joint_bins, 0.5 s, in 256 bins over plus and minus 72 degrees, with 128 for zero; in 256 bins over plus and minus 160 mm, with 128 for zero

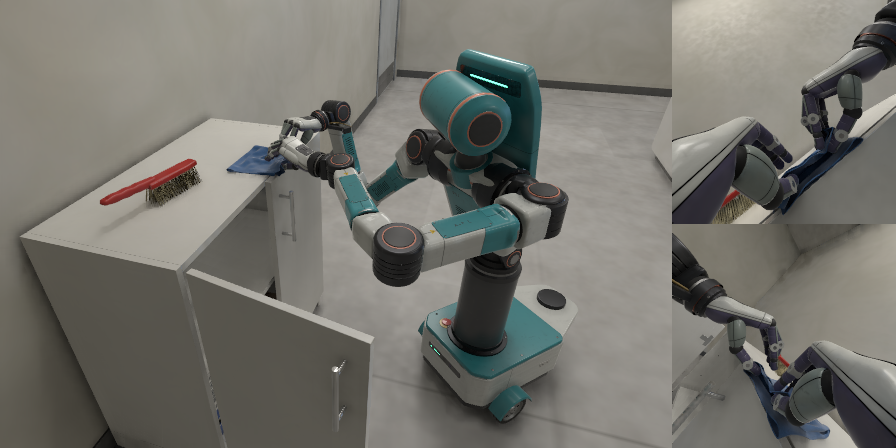R joints 37 34 57 133 79 -91 -10, 483 -402 827, 66 20 -72, 69 20 69, 0, tips 15 39 122, 22 54 121, 4 51 120, -12 48 119, -28 50 106. L joints 109 -1 -84 102 3 -42 81, 530 -352 832, 39 -71 -59, -28 52 -81, 16, tips 15 -32 122, 21 -63 123, 4 -64 123, -13 -62 120, -28 -65 108. Torso joints 58. Camera 910 729 1350, -39 -75 -54, -89 46 0

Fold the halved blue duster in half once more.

128 128 128 128 128 128 128 1 128 128 128 128 128 128 128 128 128 128 128 128 128 128 128 120 128 130 133 113 116 130 46 128 128 128 128 128 128 128 129 127 128 128 128 128 128 128 128
